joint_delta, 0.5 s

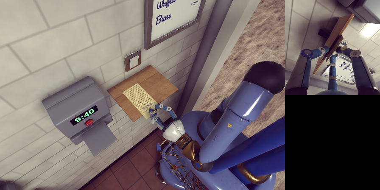R joints -95 5 7 143 -80 97 149, 257 261 3, 100 -1 0, 0 0 100, 19, tips 0 -19 146, 14 9 147, -14 9 146. Torso joints 516. Camera 37 509 600, 43 -36 -83, -63 -78 1

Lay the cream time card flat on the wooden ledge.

R494502506495510508499505t500499500i503501500m498502500
